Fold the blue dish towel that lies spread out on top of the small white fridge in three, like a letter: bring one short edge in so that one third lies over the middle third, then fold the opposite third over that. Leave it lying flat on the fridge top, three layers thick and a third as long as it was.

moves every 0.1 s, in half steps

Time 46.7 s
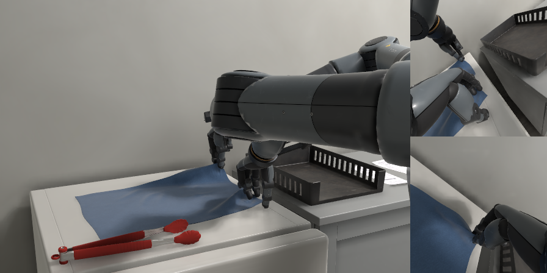C512 R507589569500600500463500593000t516538624i524551625m506549625r486543556e604517533 L530598521507599509537506407044t516485623i526424625m506424625r487460567e513526412

L500500500499500498500
Lt500500501
Lt500499501
hold
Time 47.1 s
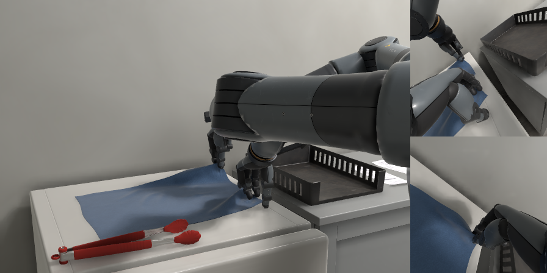C512 R507589569500600500463500593000t516538624i524551625m506549625r486543556e604517533 L530598521508599509537505407044t516485624i526424625m506424625r487460567e513526412

L500502500498500501500t501498500
L500502500493500499500
L501502502492500497500
Lt500499500
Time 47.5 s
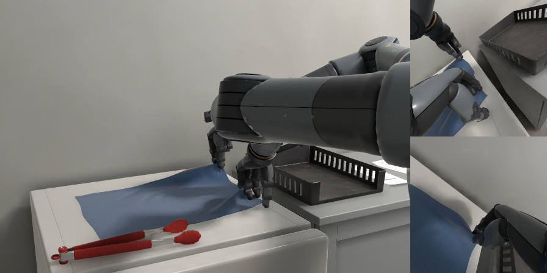C512 R507589569500600500463500593000t516538624i524551625m506549625r486543556e604517533 L530598521509600505537501407042t517483624i526424625m506424624r487460567e514527413

hold
hold
L501500497495500498500
L506498493492502497500
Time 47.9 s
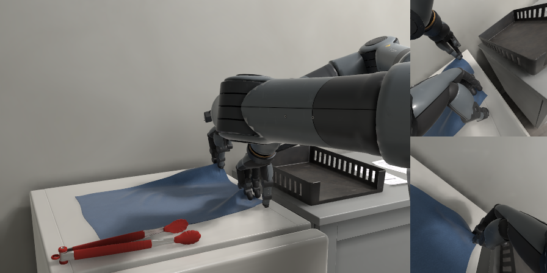C512 R507589569500600500463500593000t516538624i524551625m506549625r486543556e604517533 L531598521510600502537499407042t517483624i526424625m506424624r487460567e515527413

L510500487495502498500
L513500481497500499500
L514500476m500499501
L512502477
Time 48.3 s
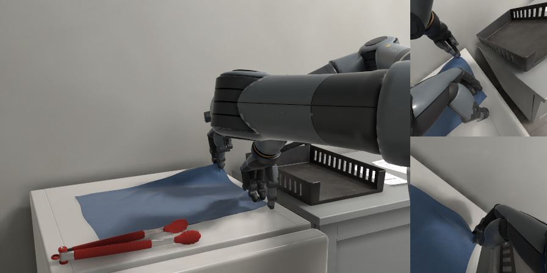C512 R507589569500600500463500593000t516538624i524551625m506549625r486543556e604517533 L533598517510600501536497407042t517483624i526424625m506423625r487460567e513526412

L510502483
L506500489
L505492496500500500500
L501484502503500501500m500501500
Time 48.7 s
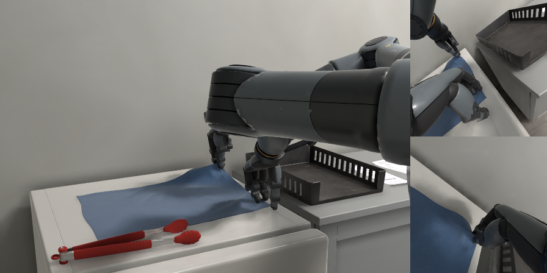C512 R507589569500600500463500593000t516538624i524551625m506549625r486543556e604517533 L535597515510600501536497407043t517483624i526424625m506423625r487460567e511524410

L497484517504500500500
L493490529504500500500
L494500531503500501500
L496508526
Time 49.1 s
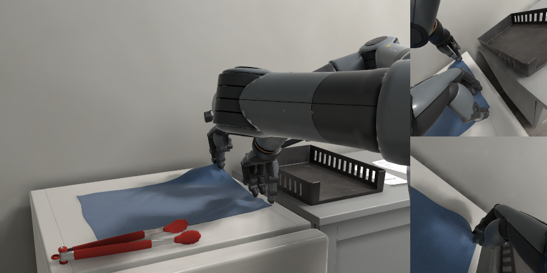C512 R507589569500600500463500593000t516538624i524551625m506549625r486543556e604517533 L533595520509600503536500407042t517483624i526424625m506424625r487460567e514525412

L498512514
L498512505
L500510500
L499508498
